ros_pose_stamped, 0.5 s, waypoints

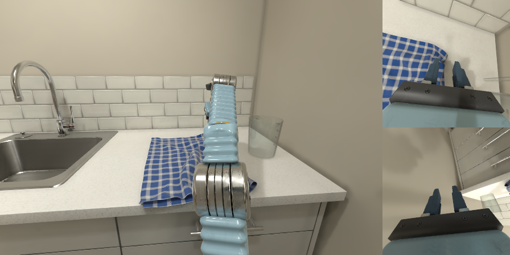R 306 139 990, 37 53 -76, -82 58 0, 30. L 143 765 1020, 8 70 -71, 99 1 11, 35. Camera -21 94 1204, 9 95 -29, 100 -9 0
right_pose: {position: {x: 0.3062, y: 0.1388, z: 0.9902}, orientation: {x: -0.433, y: 0.833, z: 0.158, w: 0.306}}
right_gripper: {position: 0.0302}
left_pose: {position: {x: 0.1426, y: 0.7653, z: 1.0200}, orientation: {x: -0.636, y: -0.670, z: -0.305, w: 0.233}}
left_gripper: {position: 0.0349}

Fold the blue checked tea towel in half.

right_pose: {position: {x: 0.3063, y: 0.1391, z: 0.9903}, orientation: {x: -0.433, y: 0.833, z: 0.158, w: 0.305}}
left_pose: {position: {x: 0.1533, y: 0.8311, z: 0.9554}, orientation: {x: -0.624, y: -0.658, z: -0.292, w: 0.306}}
